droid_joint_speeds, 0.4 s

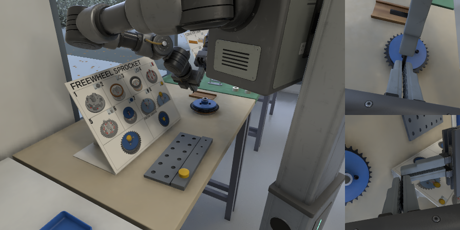R joints 87 38 -111 113 -34 16 -34, 416 -83 1033, -23 66 -71, -22 68 70, 5. L joints 79 19 -111 123 -25 -38 -83, 404 -51 1014, 24 -66 -71, -94 -35 0, 4. Torso joints 872. Base. Camera -264 600 1358, 70 -56 -45, -63 -78 0

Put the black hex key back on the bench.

[0.00, 0.00, 0.00, 0.00, 0.00, 0.00, 0.00, 0.79, 0.00, 0.00, 0.00, 0.00, 0.00, 0.00, 0.00, 1.00, 0.000, 0.000, 0.000, 0.000]
